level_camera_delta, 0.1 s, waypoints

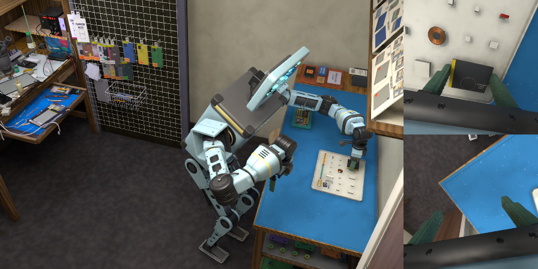R 338 1272 1188, 0 100 0, 61 0 79, 110. L 787 1454 1482, 0 100 1, 35 -1 94, 72. Base. Camera 2329, 0 65 76, 100 0 0

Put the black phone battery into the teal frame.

R500499499 L501499500500500500497 B500500500
